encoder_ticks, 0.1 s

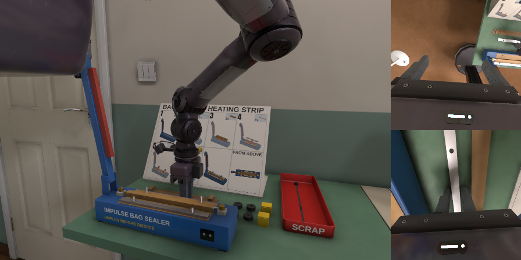R joints 72 21 -110 75 -60 -10 55, 477 -103 13, 0 0 -100, 100 -2 0, 23. L joints 139 44 -132 97 -82 33 133, 494 289 401, 0 0 -100, 0 -100 0, 110. Torso joints 832. Base. Camera -130 -349 341, 92 33 -18, 34 -94 0
2869,2289,801,2903,1361,1936,2678,23,3635,2546,545,3152,1112,2419,3556,110,832,0,0,2048

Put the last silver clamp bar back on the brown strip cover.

2868,2288,802,2902,1359,1936,2682,15,3635,2546,545,3152,1112,2419,3556,110,832,0,0,2048
